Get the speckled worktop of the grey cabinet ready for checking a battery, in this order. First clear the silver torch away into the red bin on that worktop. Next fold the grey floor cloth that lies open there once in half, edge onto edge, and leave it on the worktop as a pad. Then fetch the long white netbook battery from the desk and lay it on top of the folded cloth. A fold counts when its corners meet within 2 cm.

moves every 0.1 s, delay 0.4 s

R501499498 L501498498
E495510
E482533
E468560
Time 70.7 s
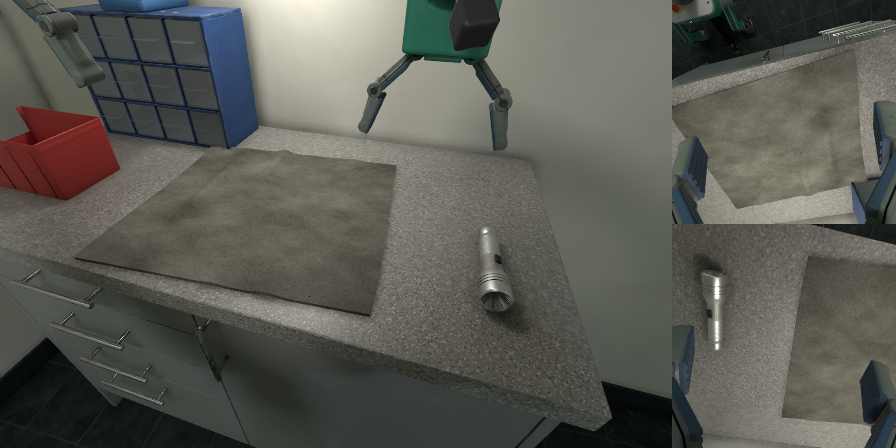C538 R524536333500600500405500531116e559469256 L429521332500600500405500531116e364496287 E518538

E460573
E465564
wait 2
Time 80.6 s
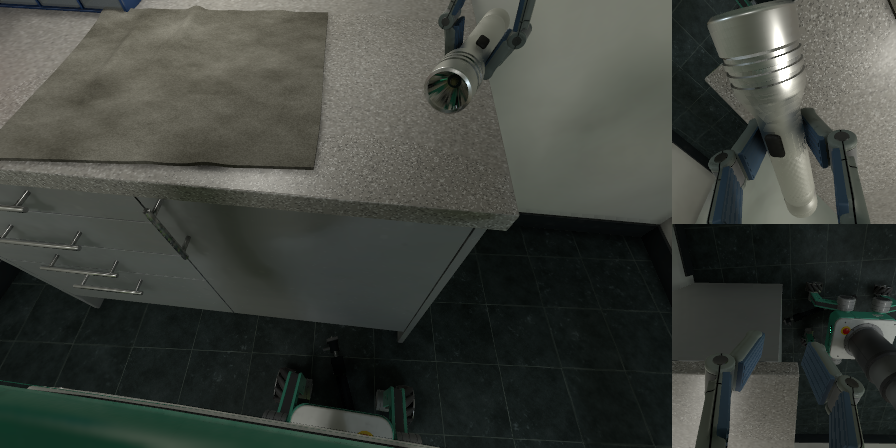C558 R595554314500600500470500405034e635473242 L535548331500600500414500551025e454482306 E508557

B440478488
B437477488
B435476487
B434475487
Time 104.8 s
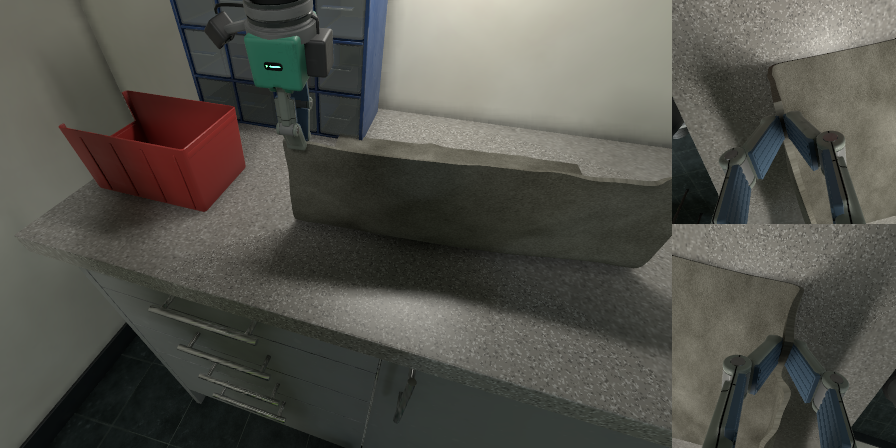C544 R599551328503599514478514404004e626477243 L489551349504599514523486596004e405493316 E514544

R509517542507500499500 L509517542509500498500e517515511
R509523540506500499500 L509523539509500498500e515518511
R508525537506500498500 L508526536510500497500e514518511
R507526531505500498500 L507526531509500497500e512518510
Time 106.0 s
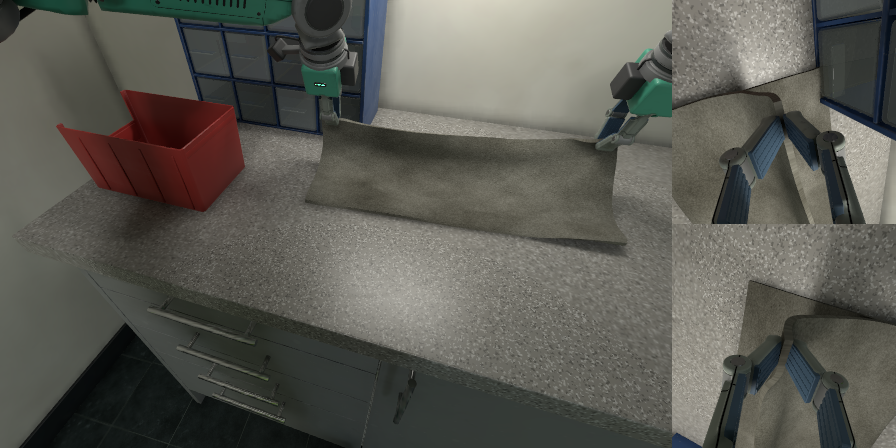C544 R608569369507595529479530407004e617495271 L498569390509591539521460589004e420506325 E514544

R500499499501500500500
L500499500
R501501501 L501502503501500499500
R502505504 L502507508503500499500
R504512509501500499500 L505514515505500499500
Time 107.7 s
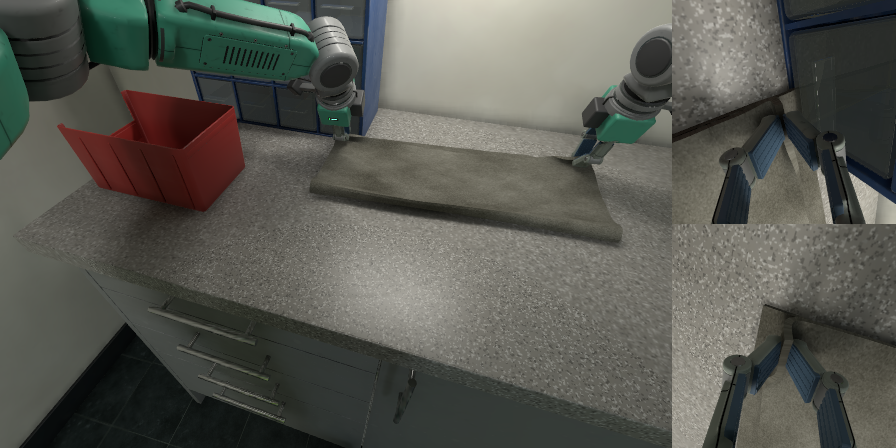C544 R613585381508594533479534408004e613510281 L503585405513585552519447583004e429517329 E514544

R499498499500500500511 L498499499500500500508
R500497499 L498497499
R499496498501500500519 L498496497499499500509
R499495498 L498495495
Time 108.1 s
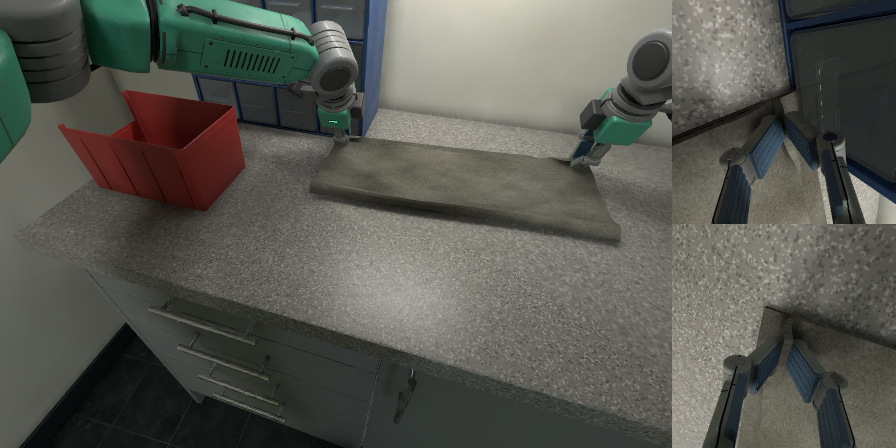C544 R613586381507594533479534408004e613510281 L503586405513585552519447582009e429518329 E514544

R499494497500500500518 L498494495500500501514
R499493497 L498492495
R498491496 L499488495499500500500
R498488493 L498486492498500500500
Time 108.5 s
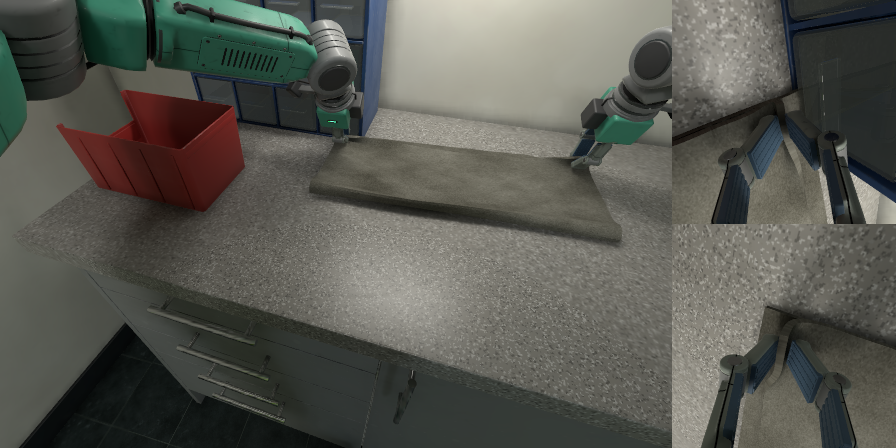C544 R613585381507594534479534409022e613510280 L503586404512585551519447583016e428516329 E514544

R497484491 L497484489497500500500
R497483490e503494495 L497483488497500501500
R497485490500500499503e503496497 L497484490497500501500
R498488493 L497488492497500501500
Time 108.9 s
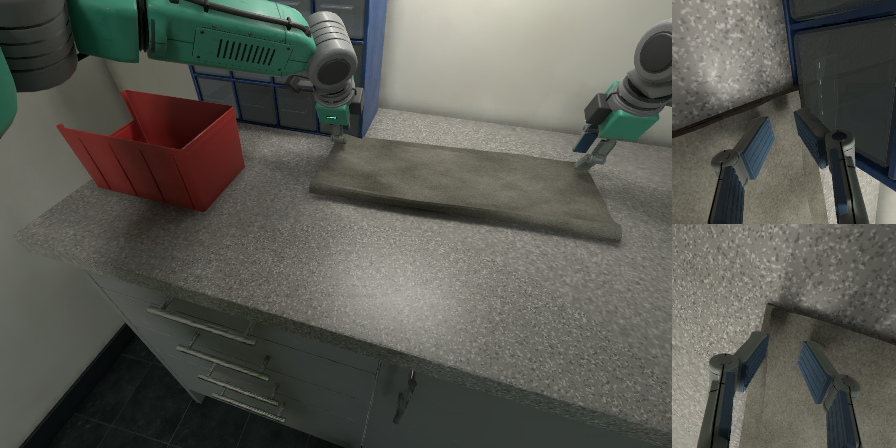C544 R612582380507594533479534408028e614507279 L502582402512586550519448583021e427514328 E514544

R498492495 L498492494
R499495497 L498496497499500500500
hold
hold
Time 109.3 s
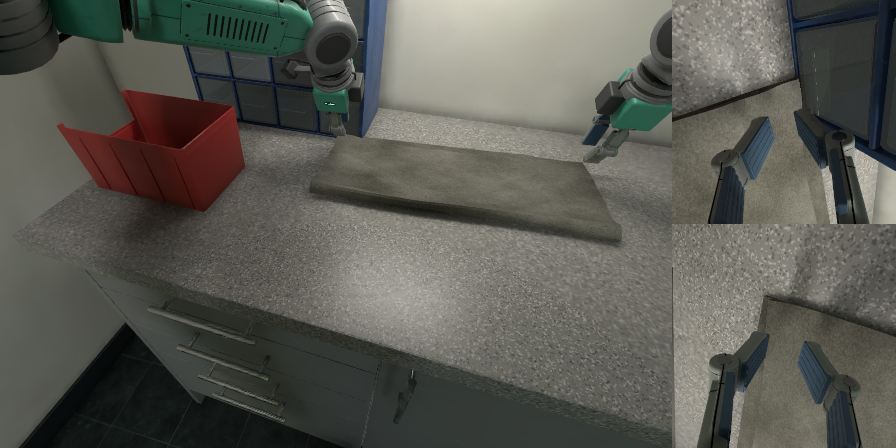C544 R611576376508594534479534408028e615502276 L501576398511588547520452586021e425510327 E514544

hold
hold
hold
hold
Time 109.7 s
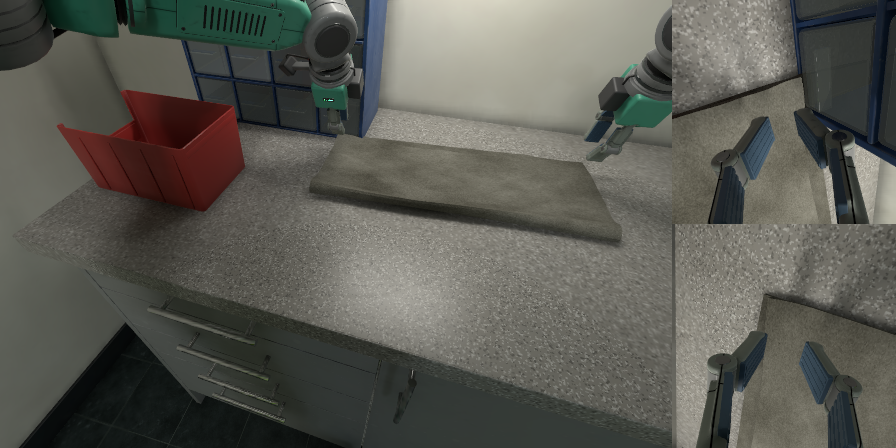C544 R612575376508594533479534408030e616502275 L501575397511588546520453586021e425509327 E514544

R499498493499500500500 L498498495
R500497487499500501504 L495499489e494503501
R501495477498501501500 L491500482
R502494468496500501509 L489501475
R502493460495500501500 L486501469
R503492455495500501507 L484502465e479494495
R504492453494500501500 L485502467e480498496
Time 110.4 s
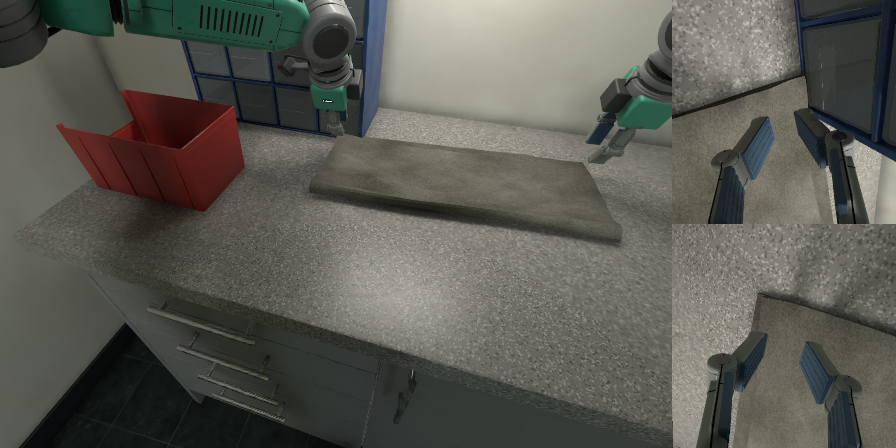C544 R612575372507594532479533408030e618499272 L500576394511588546520453586021e421509326 E514544

R504493454493500501503 L487501472
R503494459494500501500e515494477 L491501480
R502494465495500501500 L494501488
R502496475496500501500 L497500494
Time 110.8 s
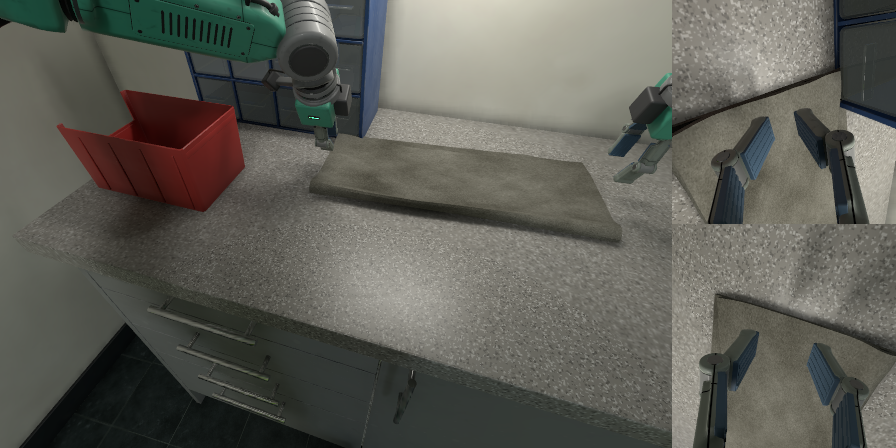C544 R613573355506596526478527406045e625491260 L494577381511588546520453586021e412505324 E514544

R501497484497500501500
R500498492
hold
hold
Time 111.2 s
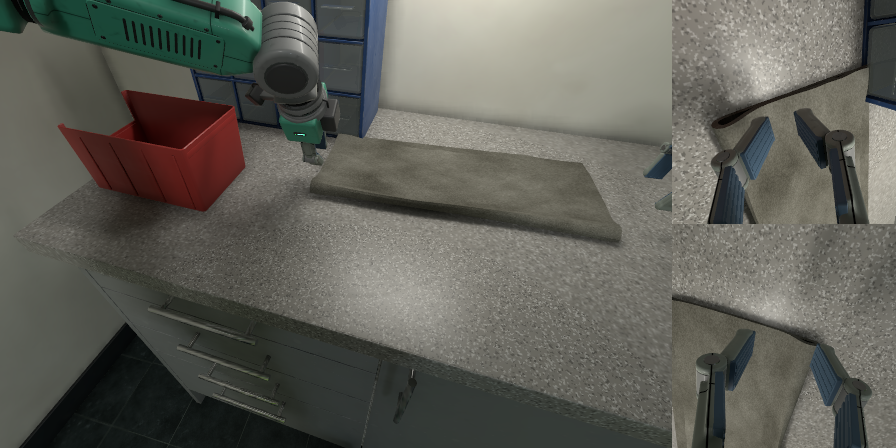C544 R615571339505598519478520404048e631488250 L491578374511588546520453586021e408504323 E514544

hold
R501497494500502500503 L496496495499499500500
R504497488499504500508 L492493490497497500500
R508495479498507501500 L487488484494495500500
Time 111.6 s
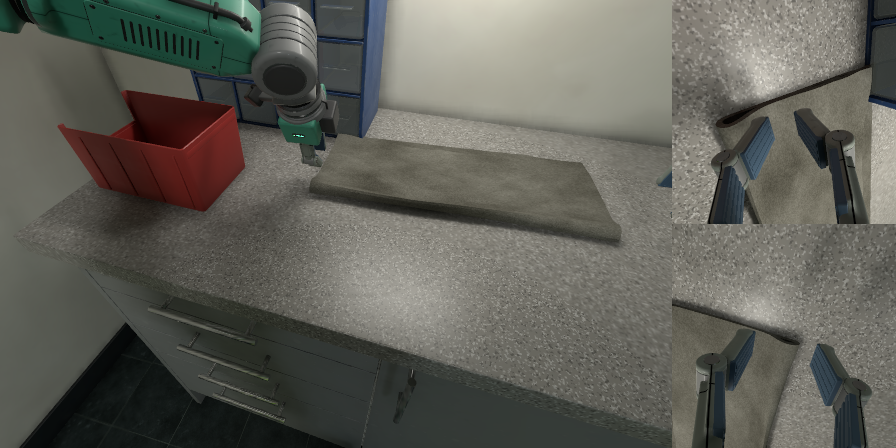C544 R615571336504598517478517404048e632488249 L491578374511588546520453586021e408504323 E514544

R512494471498510501512 L483484478491493500500
R515494463497513502500 L478480472489491500500e484493492
R518494458497515502506 L475477468487489500500e481493490
R519493457497516502500 L474477467486489500500e481493489
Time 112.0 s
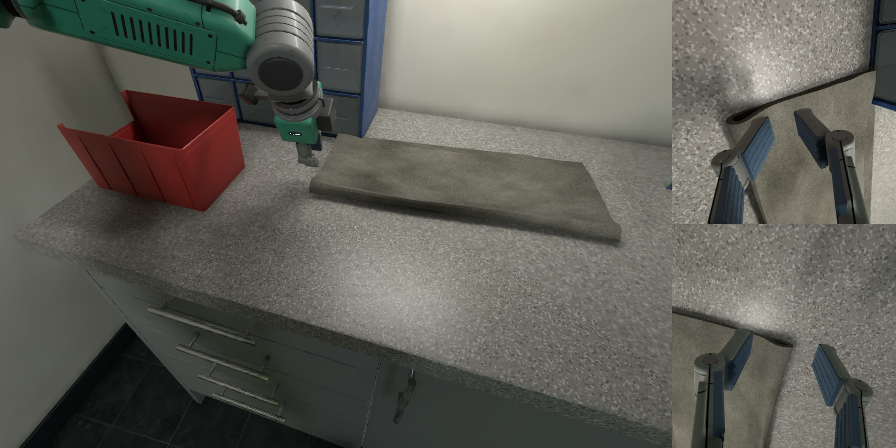C544 R617570332504599515472516405056e633487245 L488576371509590542516457589021e406502321 E514544

R519493456496516502507 L475477467486489501500e482493489
R519493457496515502500 L475476467487489501500e482494489
R519494457496515502506e512506465 L475477467487489501500e481495488
R519494457496516502500e511508465 L477479470487490500500
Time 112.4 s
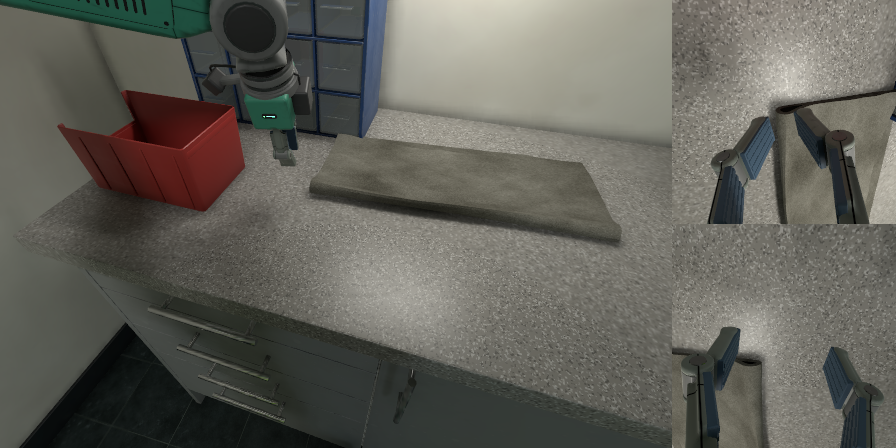C544 R625568315504599511452511413069e639485230 L478567358504596526502474596021e397498316 E514544

R519494458496516502505e508508466 L480482475489491500500
R515494465496513501500e508512471 L486488483492494501500
R511495472496509501500e520537476 L491492490495496501500
R510496478497507501500e528558480 L495495494
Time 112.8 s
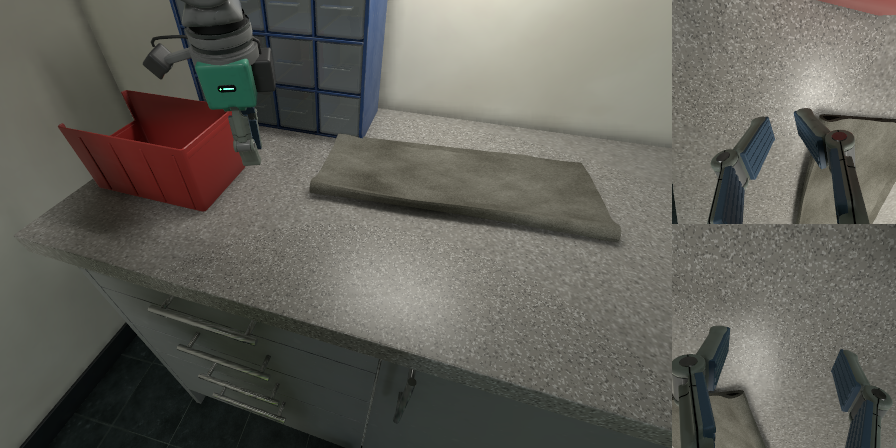C544 R634566297502600506433505426081e644488213 L469558345501600509487492599021e388495311 E514544

R509497483498507500500e522553487 L498497497498499500500
R506497487498505500500e511532494
R502497493498502500503 L498499500500500500500
R499497498499500499503
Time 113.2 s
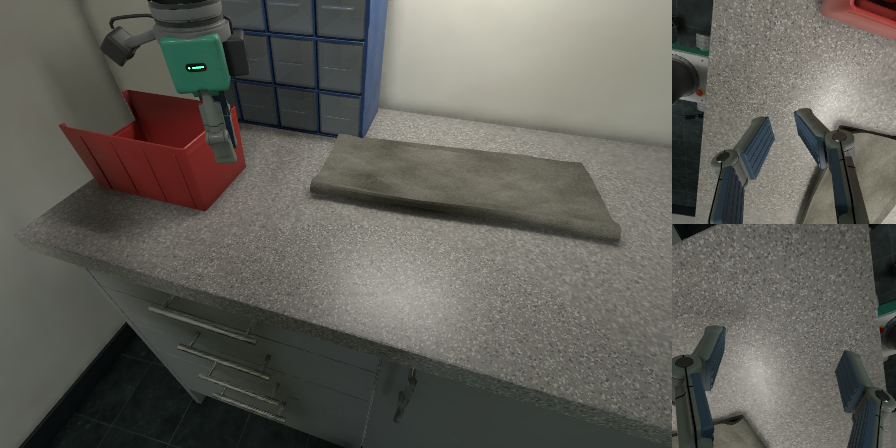C544 R639564285500600502422501437086e653503200 L465554340500600501480499598021e385495308 E514544

R498498500500500499503
R498498499500500500503
R499498499500500500503
hold
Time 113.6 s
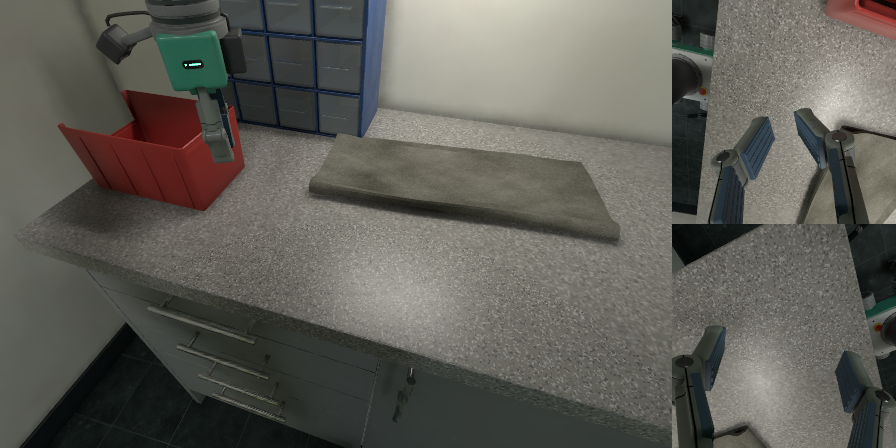C544 R641564282500600500420500440086e655512198 L464554340500600500480500598021e385495309 E514544

hold
hold
E494499
E473497
E442495
